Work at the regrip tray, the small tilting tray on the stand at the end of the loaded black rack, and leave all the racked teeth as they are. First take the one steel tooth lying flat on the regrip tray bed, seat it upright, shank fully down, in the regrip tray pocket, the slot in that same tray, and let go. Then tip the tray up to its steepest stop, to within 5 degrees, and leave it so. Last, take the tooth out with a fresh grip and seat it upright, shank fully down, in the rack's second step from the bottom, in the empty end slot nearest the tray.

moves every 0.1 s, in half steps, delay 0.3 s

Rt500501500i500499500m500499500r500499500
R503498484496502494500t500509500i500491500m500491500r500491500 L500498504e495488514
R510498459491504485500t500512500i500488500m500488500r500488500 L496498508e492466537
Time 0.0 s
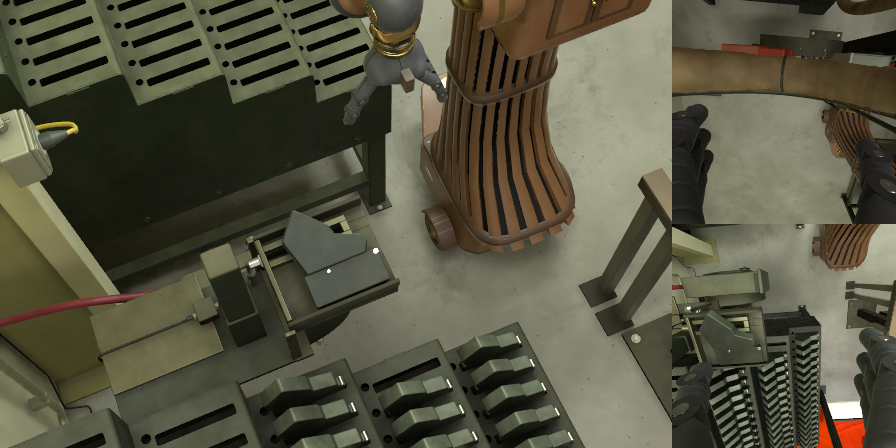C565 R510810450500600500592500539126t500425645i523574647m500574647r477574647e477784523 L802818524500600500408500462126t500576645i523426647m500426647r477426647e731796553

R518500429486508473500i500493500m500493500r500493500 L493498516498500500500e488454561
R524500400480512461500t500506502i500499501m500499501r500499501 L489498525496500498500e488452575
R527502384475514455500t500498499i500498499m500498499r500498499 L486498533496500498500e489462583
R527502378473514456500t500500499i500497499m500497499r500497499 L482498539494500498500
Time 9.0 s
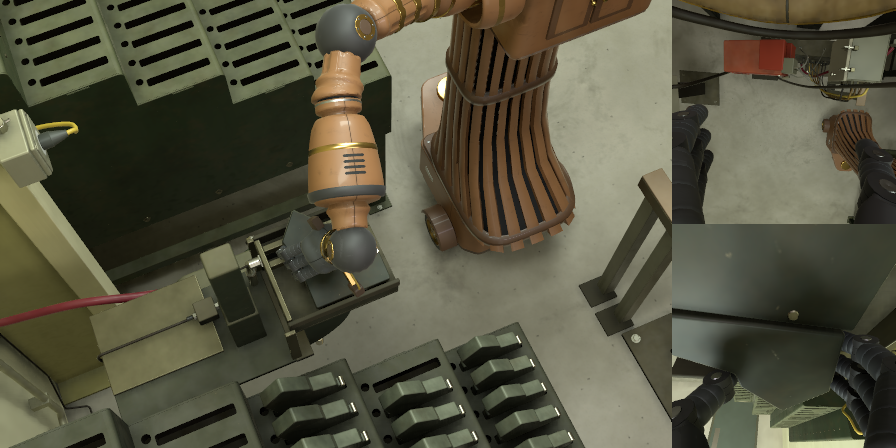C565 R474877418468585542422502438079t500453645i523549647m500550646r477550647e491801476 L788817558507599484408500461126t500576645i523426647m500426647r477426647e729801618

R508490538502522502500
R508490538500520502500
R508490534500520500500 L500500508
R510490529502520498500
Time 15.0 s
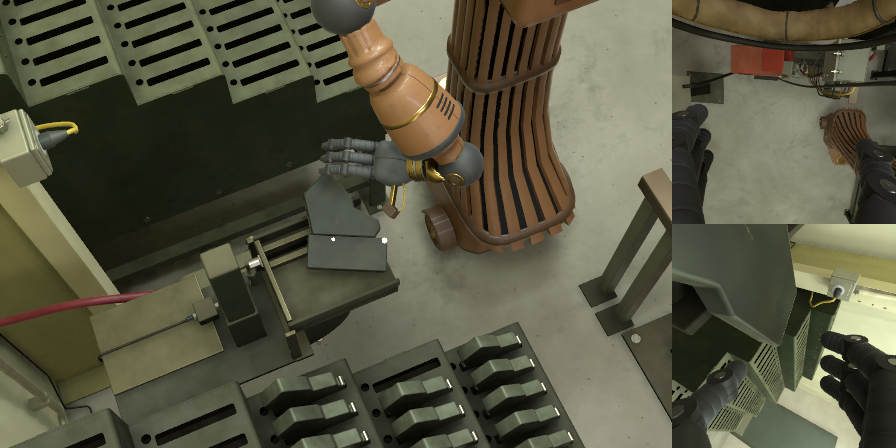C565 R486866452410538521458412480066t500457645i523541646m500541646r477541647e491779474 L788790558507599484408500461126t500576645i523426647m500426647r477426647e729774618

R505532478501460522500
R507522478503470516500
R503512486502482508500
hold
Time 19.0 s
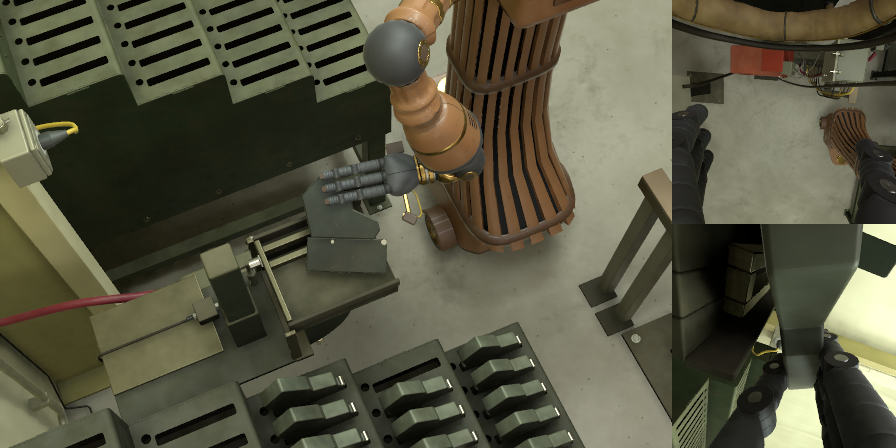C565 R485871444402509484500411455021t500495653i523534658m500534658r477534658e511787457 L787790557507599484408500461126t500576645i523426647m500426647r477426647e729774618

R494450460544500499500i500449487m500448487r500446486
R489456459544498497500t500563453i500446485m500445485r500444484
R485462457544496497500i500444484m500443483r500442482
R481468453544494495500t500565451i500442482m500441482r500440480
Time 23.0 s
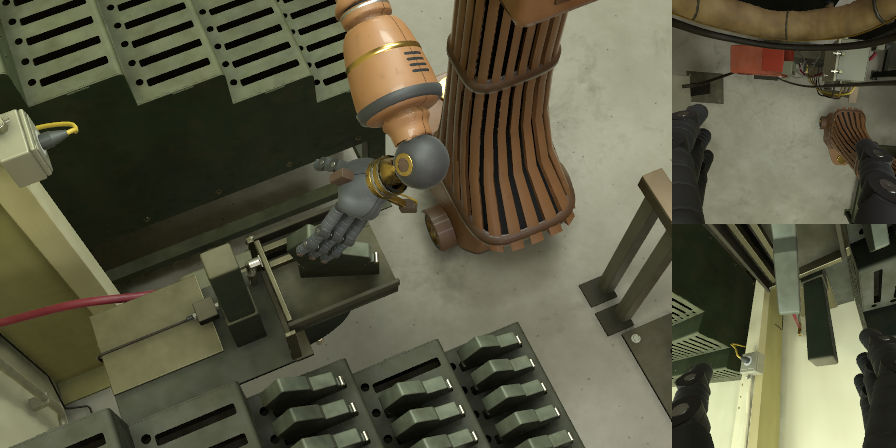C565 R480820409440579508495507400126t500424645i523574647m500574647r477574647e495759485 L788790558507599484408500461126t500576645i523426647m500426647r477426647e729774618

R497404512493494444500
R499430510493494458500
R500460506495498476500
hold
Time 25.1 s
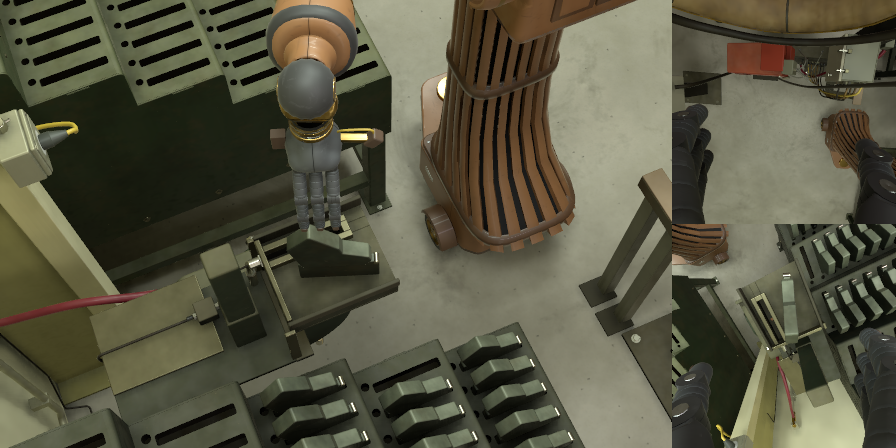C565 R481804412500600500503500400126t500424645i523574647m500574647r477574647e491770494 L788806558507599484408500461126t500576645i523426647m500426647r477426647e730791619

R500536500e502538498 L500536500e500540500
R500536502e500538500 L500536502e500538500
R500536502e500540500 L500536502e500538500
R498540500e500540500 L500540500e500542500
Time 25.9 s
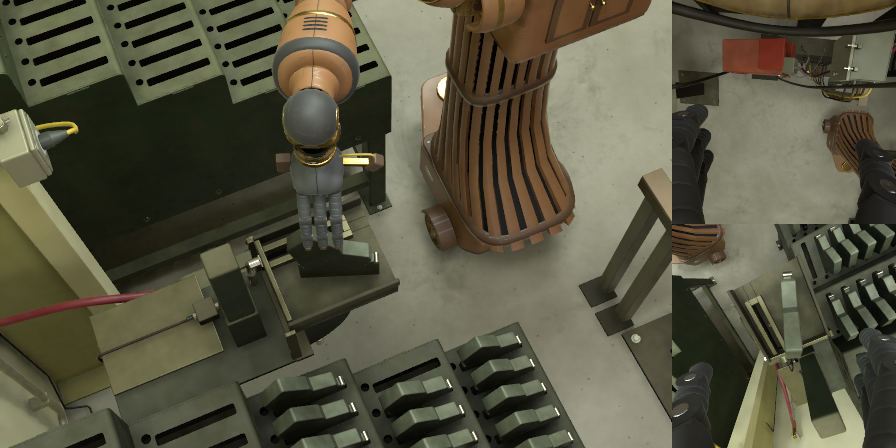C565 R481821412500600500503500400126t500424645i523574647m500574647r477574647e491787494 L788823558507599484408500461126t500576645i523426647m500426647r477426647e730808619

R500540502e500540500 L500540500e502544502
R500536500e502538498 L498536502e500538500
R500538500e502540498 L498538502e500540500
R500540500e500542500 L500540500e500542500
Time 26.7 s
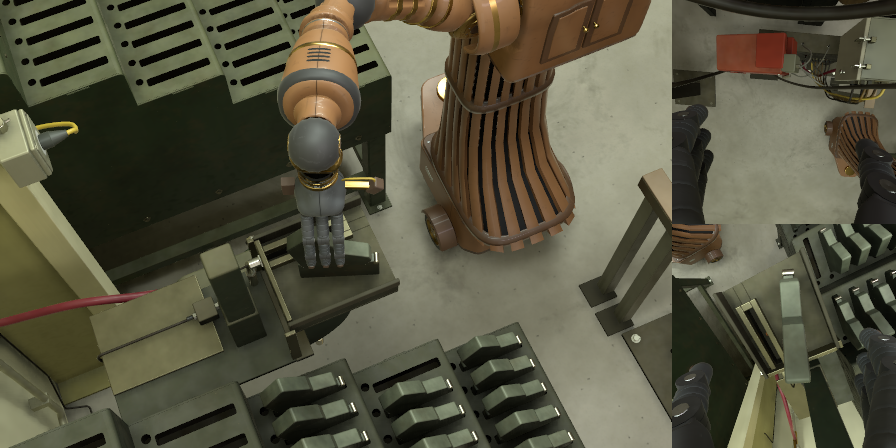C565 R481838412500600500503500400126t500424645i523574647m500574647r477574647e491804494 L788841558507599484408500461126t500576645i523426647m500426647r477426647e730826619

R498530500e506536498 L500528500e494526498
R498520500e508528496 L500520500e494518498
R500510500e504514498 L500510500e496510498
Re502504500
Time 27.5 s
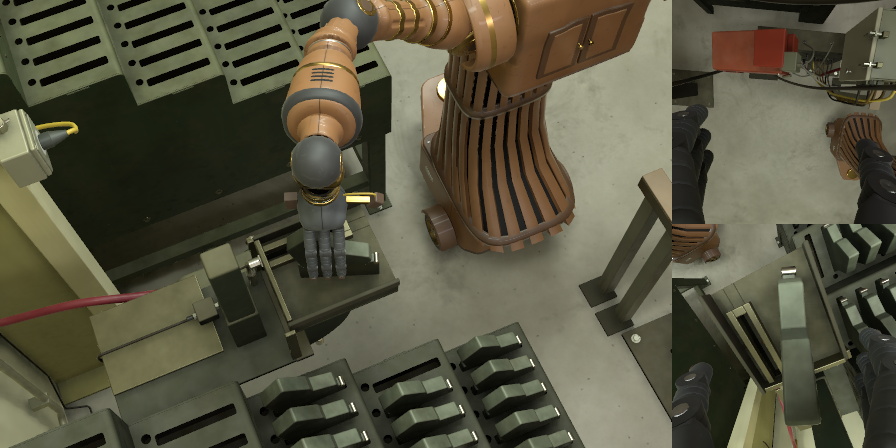C565 R481849412500600500503500400126t500424645i523574647m500574647r477574647e492816493 L788851558507599484408500461126t500576645i523426647m500426647r477426647e729835618

R500524502
R500542502500502500500
R500534500
R498512500
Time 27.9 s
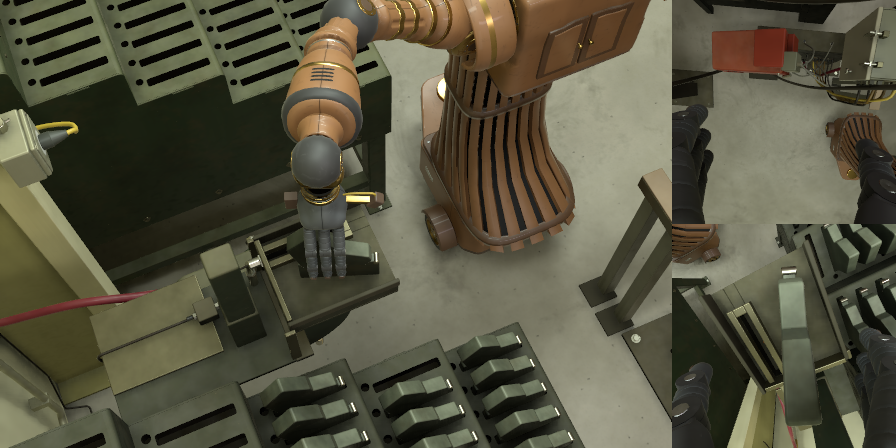C565 R481849412500600500503500400126t500424645i523574647m500574647r477574647e492816494 L788851558507599484408500461126t500576645i523426647m500426647r477426647e729835618

hold
hold
Rt500501500
Rt500512505i500492504m500492504r500491504
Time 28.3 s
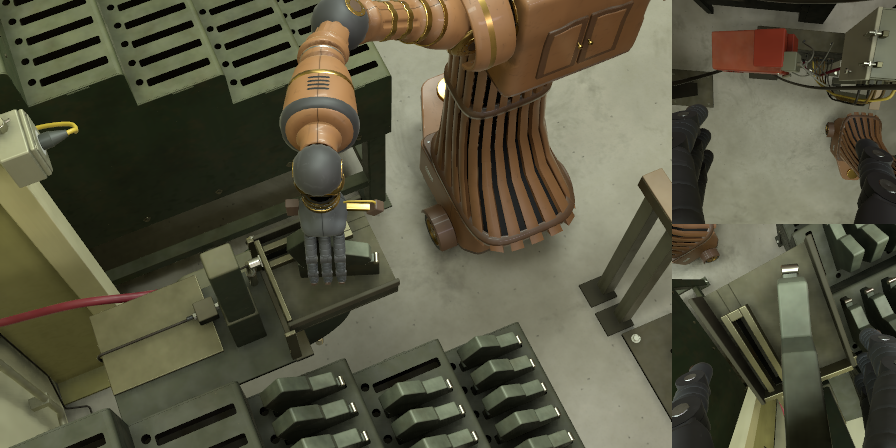C565 R481856412500600500503500400126t500424645i523574647m500574647r477574647e488819495 L788851558507599484408500461126t500576645i523426647m500426647r477426647e729835618

Rt500546511i500474509m500474509r500474509
Rt500578504i500451510m500451510r500451510
Rt500598483i500451506m500451506r500451506
Rt500580474i500458500m500458500r500458500
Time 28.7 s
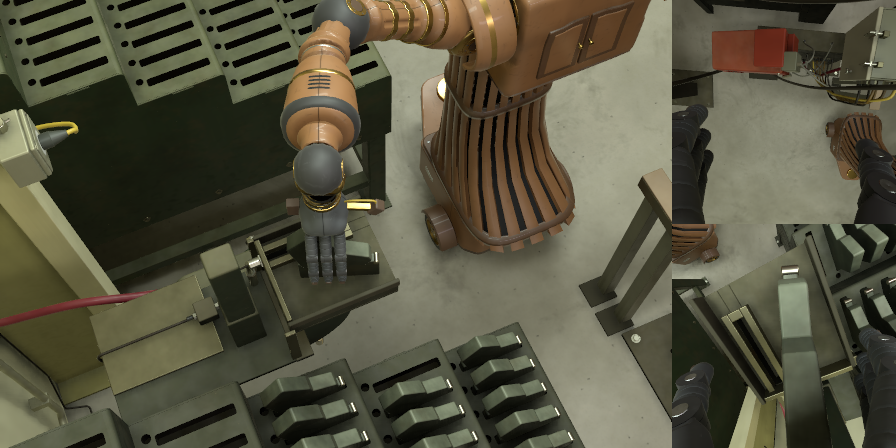C565 R481855412500600500503500400126t500427646i523573647m500573647r477572648e488819495 L788851558507599484408500461126t500576645i523426647m500426647r477426647e729835618

Rt500552473
Rt500551472i500475497m500474497r500475497
Rt500553469i500472497m500472497r500472497
R500498498t500557464i500469496m500469496r500469496
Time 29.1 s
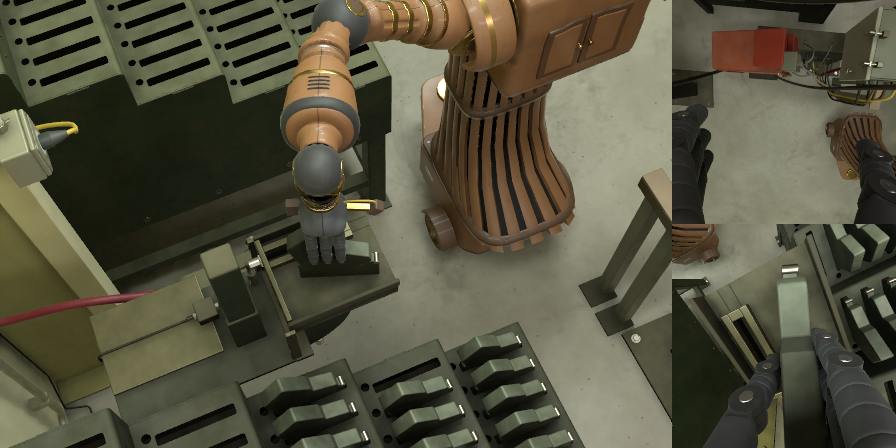C565 R481855412500600500503500400022t500493654i523533658m500533658r477533658e488819495 L788851558507599484408500461126t500576645i523426647m500426647r477426647e729835618

R500484496t500559462i500464494m500464494r500465495
R502466496496504500500t500561458i500461493m500466495r500464495
R502444498496514500500t500561459i500458492m500458492r500458492
R504422506494528500500t500562457i500456491m500460493r500460493
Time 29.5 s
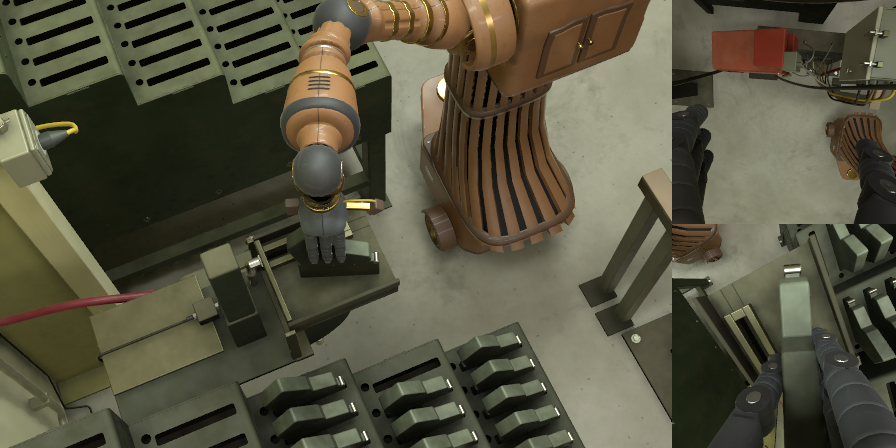C565 R481855413500600501503501400022t500494653i523534658m500534658r477534658e489819494 L788851558507599484408500461126t500576645i523426647m500426647r477426647e729835618

R509420517492548502500i500453490m500453490r500453490 L509504513498500500500
R511434523494564502500t500563454i500450488m500455491r500450488
R508456526494576500500t500562456i500448487m500448487r500448487
R501472522496584500500t500564452i500446485m500446485r500446485 L502502506
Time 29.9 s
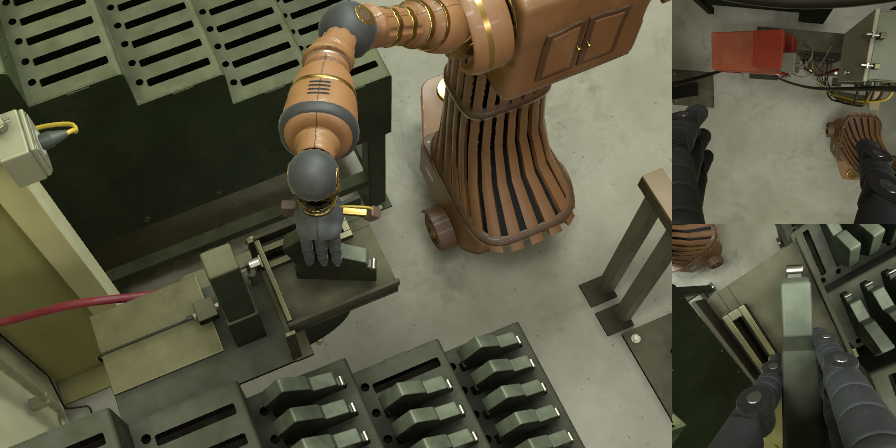C565 R480851410500600503492503400021t500494653i523534658m500534658r477534658e493816492 L787850556507599485408501461126t500576645i523426647m500426647r477426647e729835618

R495480520496588500500t500564453i500444483m500444484r500444484
R497478520496588502500t500566451i500442482m500442482r500442482
R499474522496588502500i500440480m500440480r500440480
R502472526498588502500t500567449i500438478m500438478r500439479
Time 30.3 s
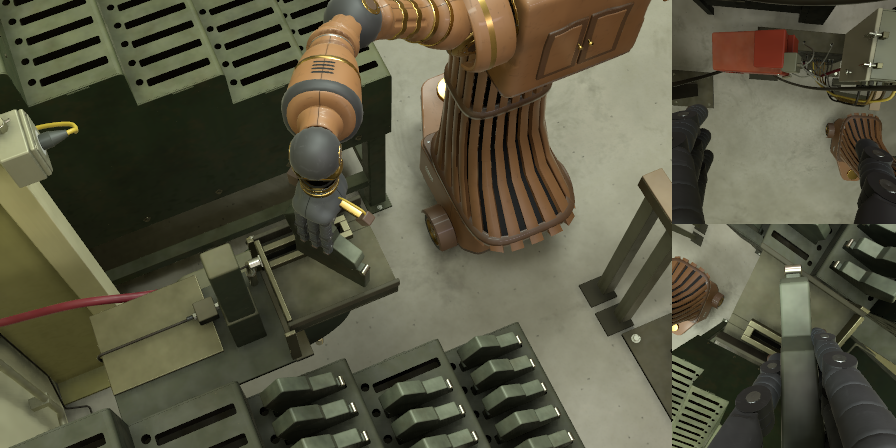C565 R481845414501600501441501419021t500493654i523532658m500532658r477532658e493814494 L788851557507598484408500461126t500576645i523426647m500426647r477426647e729836618

R499474524498588502500t500566450i500437477m500437477r500438478
R497476522498588504500t500568447i500436476r500438477
R493478520498588504500t500568448i500437476m500437476r500438477
R491478521500588502500t500569446r500438476
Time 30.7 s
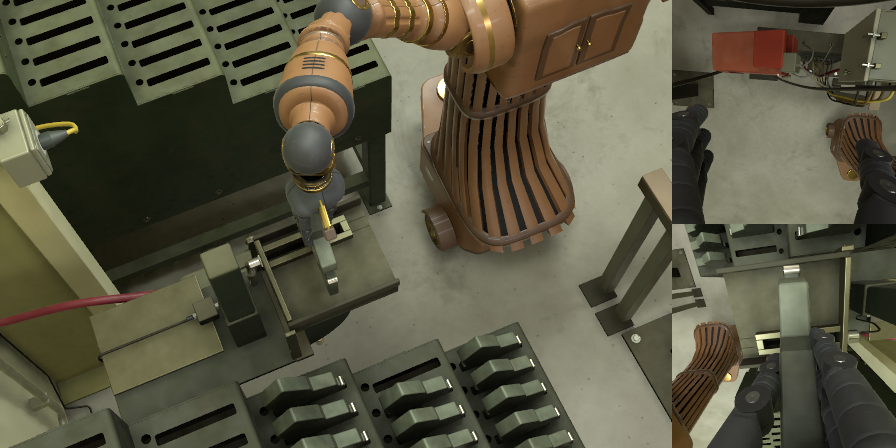C565 R479845416501600501406501465021t500493654i523531658m500531658r477531658e490815497 L787851557507598484408501461126t500576645i523426647m500426647r477426647e729835618

R489480523500588502500t500569447
R491482525500588504500t500569446
R495486518500582504500t500569447
R499490512500572502500t500569446r500441479
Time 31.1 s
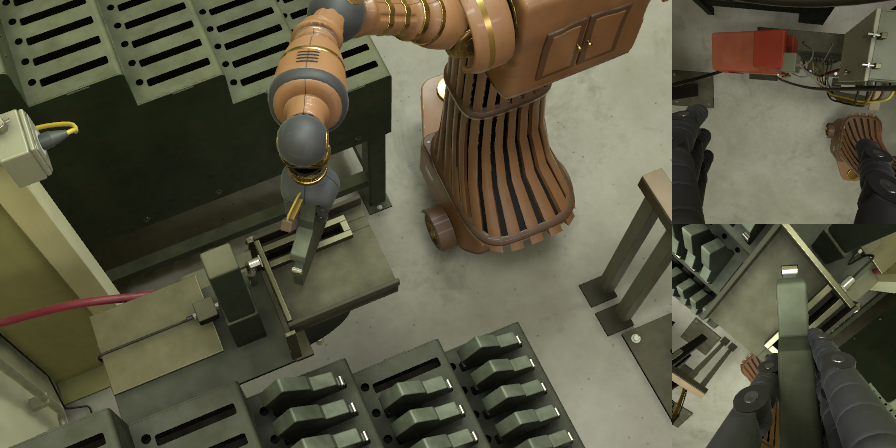C565 R477845419501600500405501530020t500491654i523530658m500530658r477529658e487817500 L787851557507598484408501461126t500576645i523426647m500426647r477426647e729836618

R500490508500554502500t500569448r500438476
R502484506500536502500t500569446
R504478508500518502500t500569448
Rt500569447
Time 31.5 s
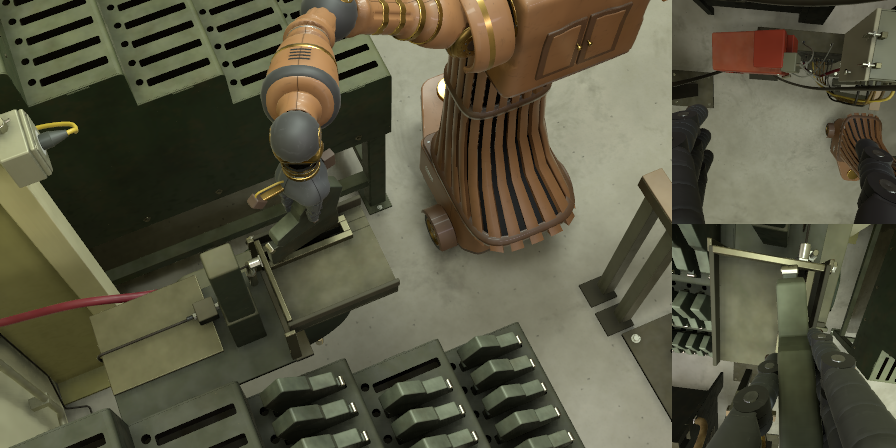C565 R474847421501600500446501584020t500491654i523530658m500529658r477529658e484819502 L787851557507598484408501461126t500576645i523426647m500426647r477426647e729836618

hold
R507476512502500502500t500569446
Rt500569448r500441479
Rt500569446r500438476
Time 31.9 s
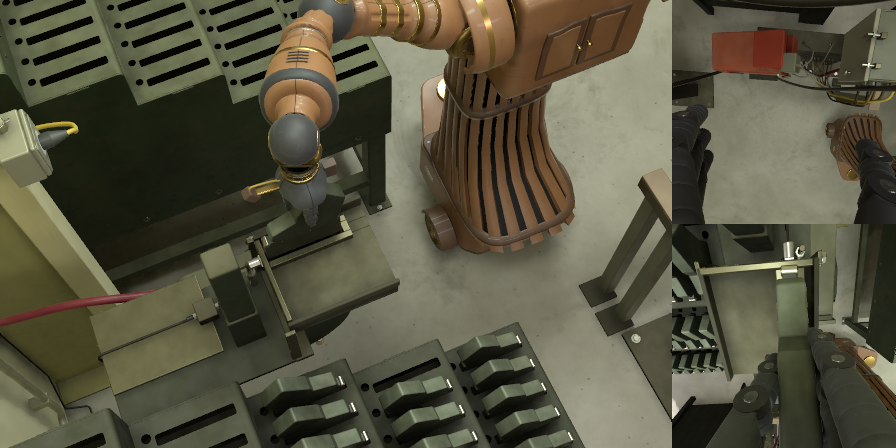C565 R473848421501600499462501592020t500491654i523529658m500529658r477529658e483820502 L787851557507598484408501461126t500576645i523426647m500426647r477426647e729836618

R505478510t500569448
R507484514500500504500t500569446
R509490519498498506500t500569448
R509488517498498504500t500569446
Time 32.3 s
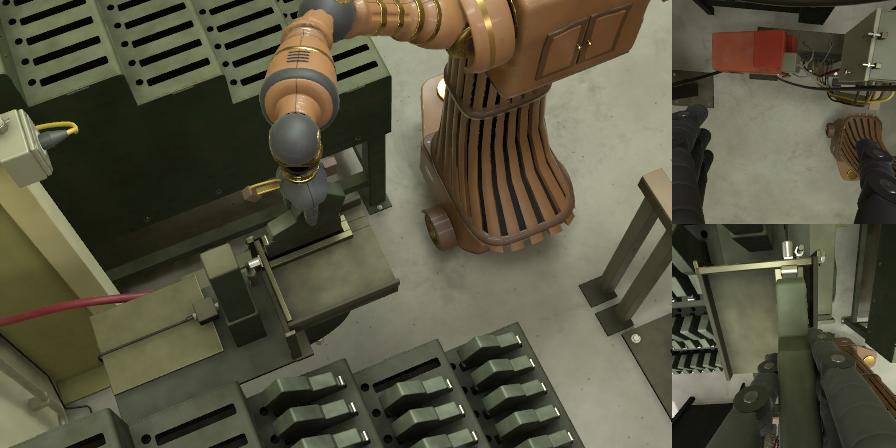C565 R474848421501600499462501592020t500491654i523529658m500529658r477529658e483820502 L787851557507598484408501461126t500576645i523426647m500426647r477426647e729836618

Rt500569448r500441479
R505476510t500569446r500438476
Rt500569448
Rt500569446
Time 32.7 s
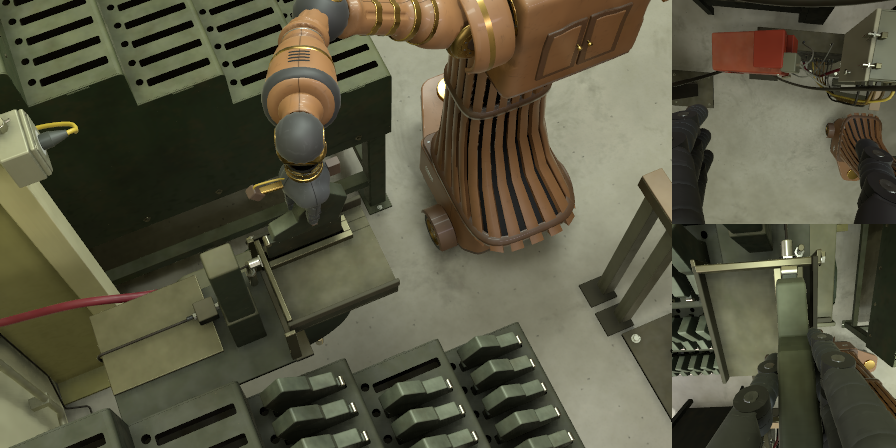C565 R474851422499600498461502592020t500491654i523529658m500529658r477529658e480822504 L787851557507598484408501461126t500576645i523426647m500426647r477426647e729836618

R507480510t500569448
R505484510t500569446
R505488510t500569448
R505488510t500569446
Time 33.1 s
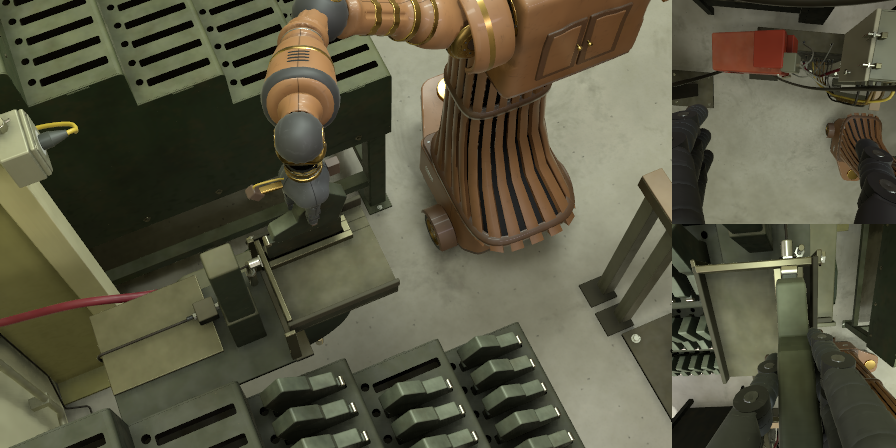C565 R474851422499600498461502592020t500491654i523529658m500529658r477529658e480822504 L787851557507598484408501461126t500576645i523426647m500426647r477426647e729836618

R507486510t500569448
R507486510t500569446
R507486510t500569448
R507488510t500569446
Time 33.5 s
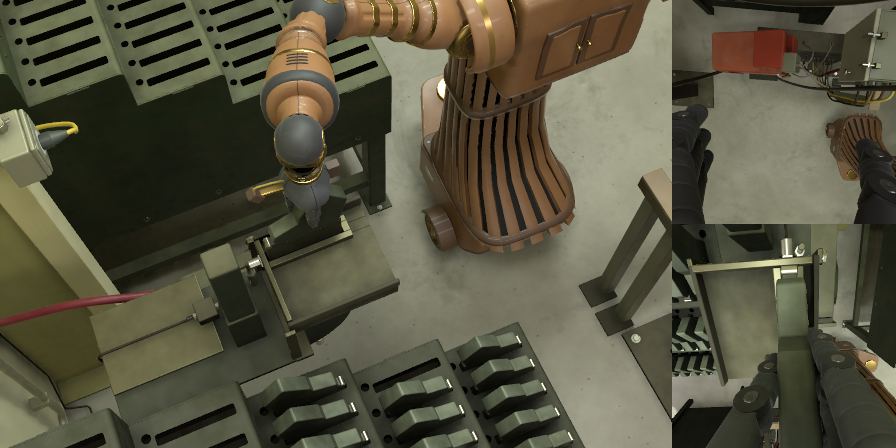C565 R474853422499600498461502592020t500491654i523529658m500529658r477529658e479824504 L787851557507598484408501461126t500576645i523426647m500426647r477426647e729836618

R505488510t500569448
R505488510t500569446
R505486510t500569448
R507486510t500569446
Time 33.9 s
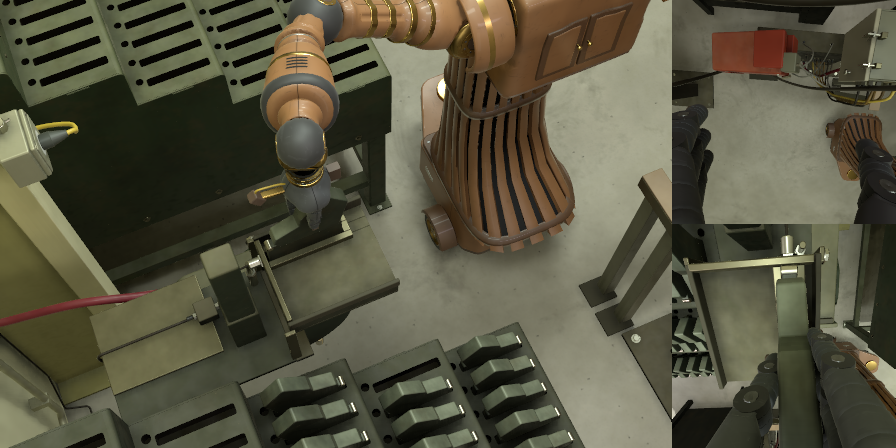C565 R474855422499600498461502592020t500491654i523529658m500529658r477529658e477826505 L787851557507598484408501461126t500576645i523426647m500426647r477426647e729836618

R507488512t500569448
R505488512t500569446
R505488510t500569448
R505488510t500569446
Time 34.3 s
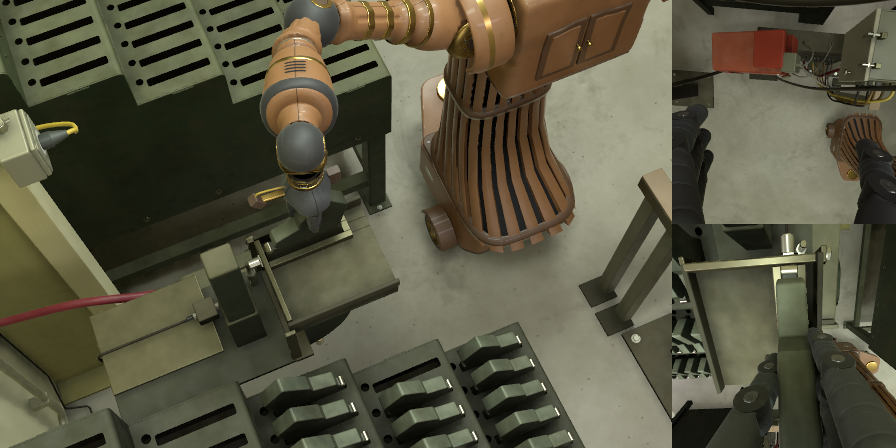C565 R474858422499600498461502592020t500491654i523529658m500529658r477529658e476828505 L787851557507598484408501461126t500576645i523426647m500426647r477426647e729836618

R505488510t500569448
R505486510t500569446
R507486510t500569448
R507488510t500569446
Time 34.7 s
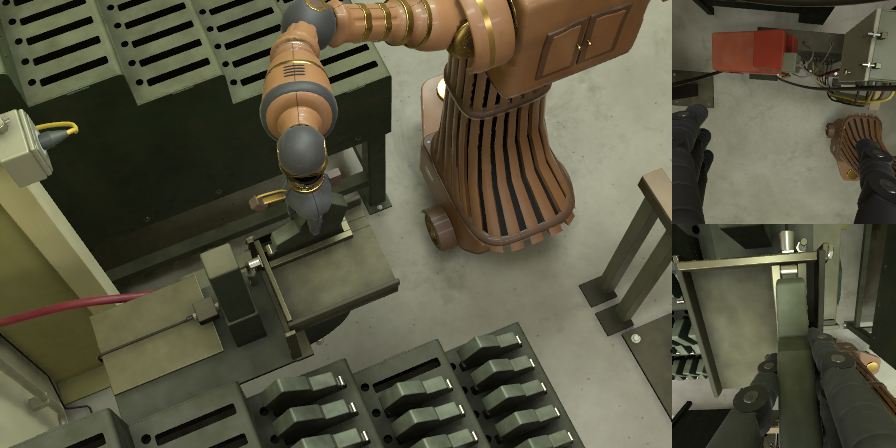C565 R474860422499600498461502592020t500491654i523529658m500529658r477529658e474831505 L787851557507598484408501461126t500576645i523426647m500426647r477426647e729836618

R507492510t500569448
R506496508t500569446r500441479
R506500508t500569448r500438476
R506506508t500569446
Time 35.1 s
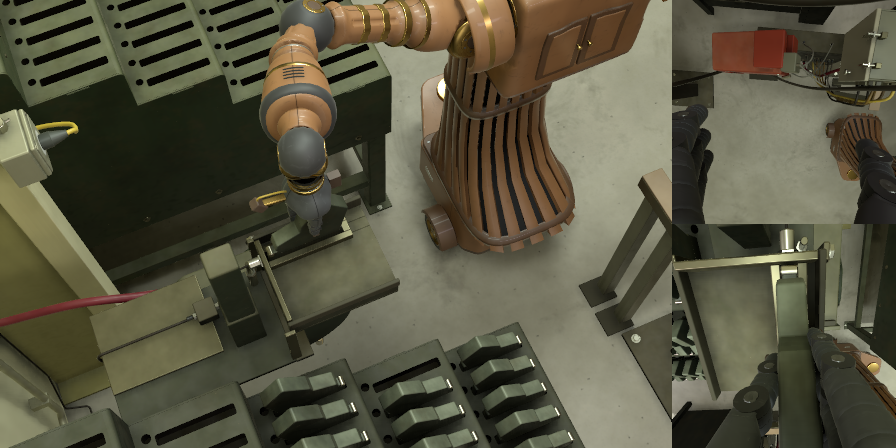C565 R474862422499600498461502592020t500491654i523529658m500529658r477529658e473832505 L787851557507598484408501461126t500576645i523426647m500426647r477426647e729836618

R506510506t500569448
R504496504500500500500t500570446
Rt500569448r500439476
Rt500570446
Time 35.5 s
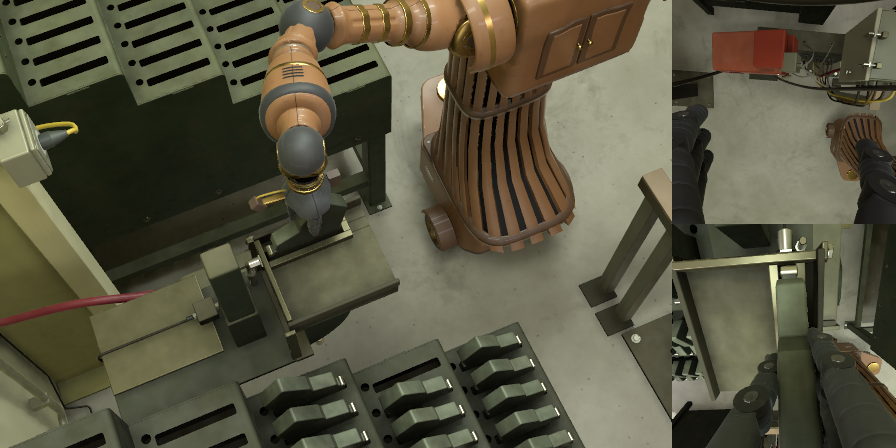C565 R474862423499600497461502592020t500491654i523529658m500529658r477529658e473833505 L788851558507598484408500461126t500576645i523426647m500426647r477426647e729836618

Rt500569448
Rt500570446
R506496504502500502500t500569448r500441479
Rt500539483i500487499m500487499r500487499
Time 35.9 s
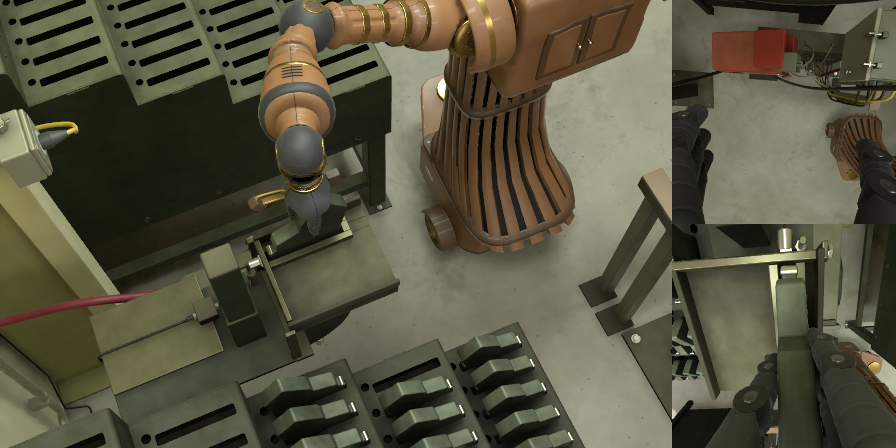C565 R474862423500600497461502592020t500491654i523529658m500529658r477529658e473833505 L788851558507598484408500461126t500576645i523426647m500426647r477426647e729836618

R506496504500500502500t500528490i500496499m500496499r500496499
Rt500496501i500510499m500510499r500514499
Rt500462500i500530494m500530494r500535492
Rt500436493i500540489m500540489r500537490
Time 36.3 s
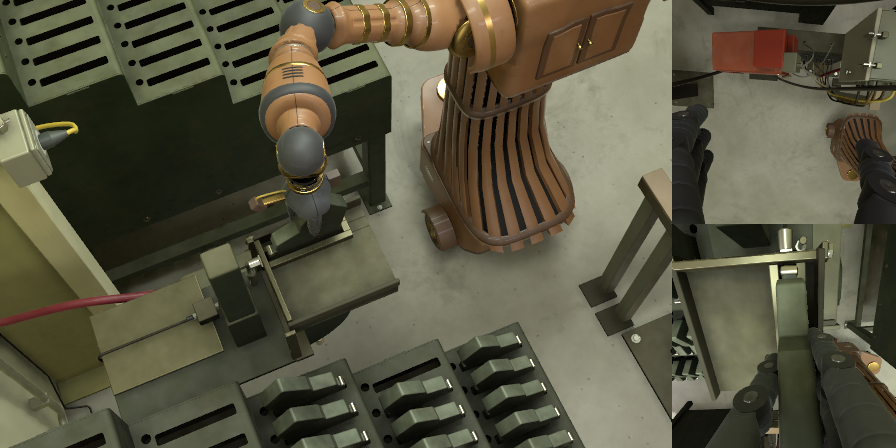C565 R474862422500600498461502592021t500491654i523530658m500530658r477530658e473833505 L788851558507598484408500461126t500576645i523426647m500426647r477426647e729836618

Ri500532490m500532490r500526492
Ri500518493m500518493r500516493
Rt500480493
Rt500490495r500505498
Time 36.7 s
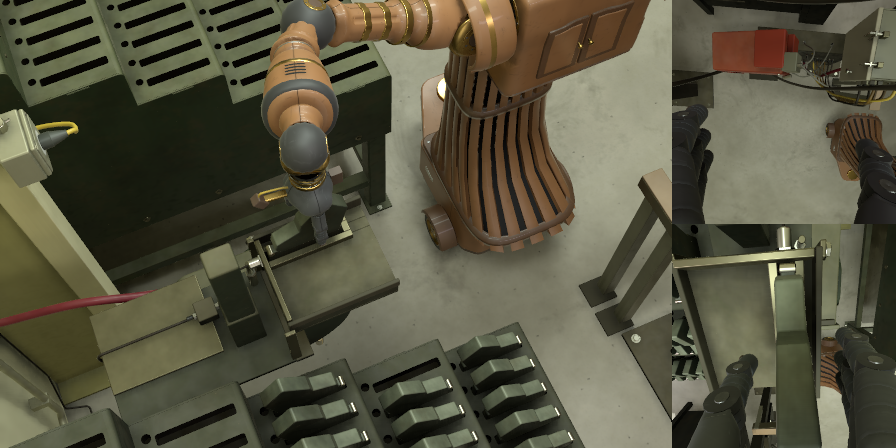C565 R475861423499600497461502592072t500465656i523556654m500556654r477558653e473833505 L788851558507598484408500461126t500576645i523426647m500426647r477426647e729836618

R500498504502498502500t500494497
R505482510503490510500
R509464511505482518500
R519454513510472529500
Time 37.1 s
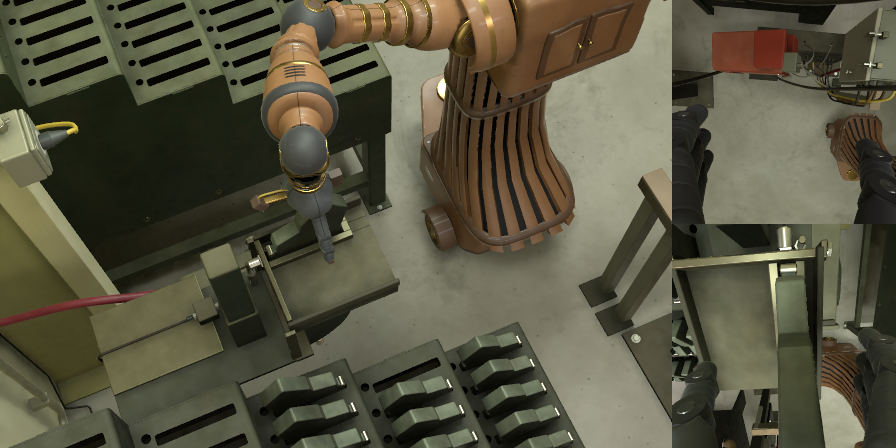C565 R474861423499600498461501592126t500427646i523573647m500573647r477574647e473833505 L788851558507598484408500461126t500576645i523426647m500426647r477426647e729836618

R529454516512464539500
R535464516515460541500
R537474512516460541500
R537486508518462541500m500501500
